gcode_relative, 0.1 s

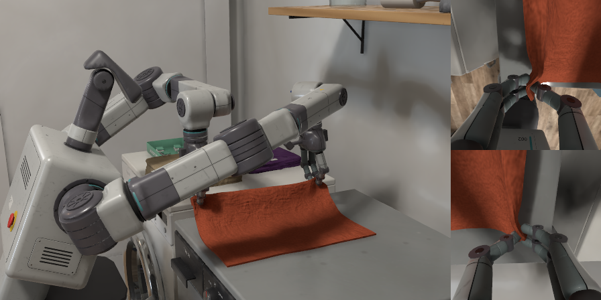R 782 -70 77, 12 -1 -99, 0 100 -1, 0, tips 0 -15 143, 12 0 145, -12 -1 145. L 439 -68 80, 0 0 -100, 1 -100 0, 0, tips 0 15 144, 12 -1 146, -12 -1 146. Camera -7 -1327 578, 37 89 -27, 92 -39 -2

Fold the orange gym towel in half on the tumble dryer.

T1 G91 G1 X-0.3 Y1.7 Z0.9 A-0.2 B-0.4 C-0.1 S0.0
T2 G91 G1 X-0.4 Y1.9 Z0.9
